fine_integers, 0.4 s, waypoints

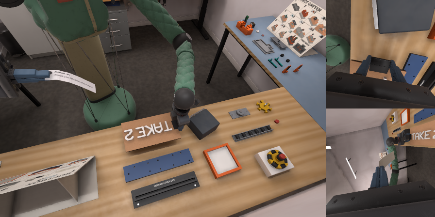R 665 -261 486, 34 92 -21, -7 -19 -98, 0. L 846 118 80, 0 0 -100, 93 -36 0, 51. Camera 1112 -220 823, -43 37 -83, 61 79 4
66507,-26140,48587,-17568,3157,-2612,0,84634,11774,7994,-25886,-17760,-1,5085

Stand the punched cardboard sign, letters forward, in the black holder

66437,-26114,48624,-17567,3145,-2616,48,84203,12078,12593,-29240,-18362,-4392,4091
